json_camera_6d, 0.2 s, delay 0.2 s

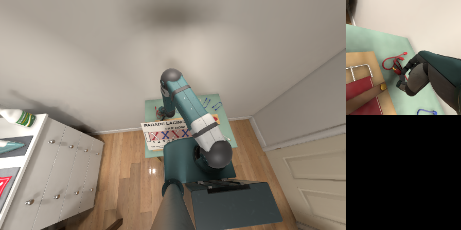R -85 -7 1062, 8 40 91, -60 -72 36, 0, tips 18 35 107, 19 49 108, 7 43 66. Base. Head -6 63. Camera 965, 0 -45 -89
{"arm": {"position": [-0.085, -0.007, 1.062], "rotation": [-0.798, 0.574, -0.185, -0.598, -0.715, 0.362], "gripper": 0.000, "thumb": [0.018, 0.035, 0.107], "index": [0.019, 0.049, 0.108], "middle": [0.007, 0.043, 0.066]}, "base": [0.000, 0.000, 0.000], "head": [-0.098, 1.101]}

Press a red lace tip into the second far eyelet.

{"arm": {"position": [-0.085, -0.011, 1.055], "rotation": [-0.798, 0.574, -0.185, -0.598, -0.714, 0.364], "gripper": 0.000, "thumb": [0.018, 0.039, 0.105], "index": [0.020, 0.045, 0.105], "middle": [0.007, 0.045, 0.065]}, "base": [0.000, 0.000, 0.000], "head": [-0.099, 1.100]}
